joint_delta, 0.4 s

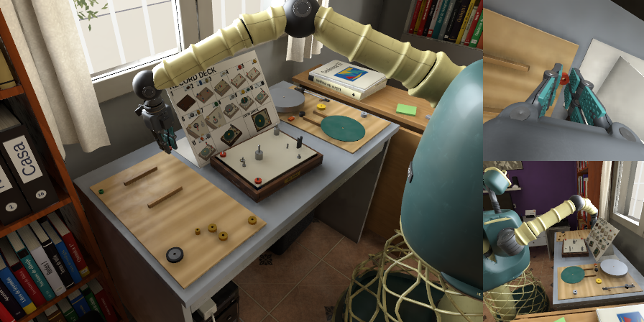R joints 113 4 39 59 -45 -73 59, 939 -41 69, -6 -12 -99, -40 -90 14, 16. Torso joints 480. Base. Camera 383 780 734, 26 -75 -61, -95 -33 -1

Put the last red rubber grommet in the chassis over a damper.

R510502499521501507506484 B500500500
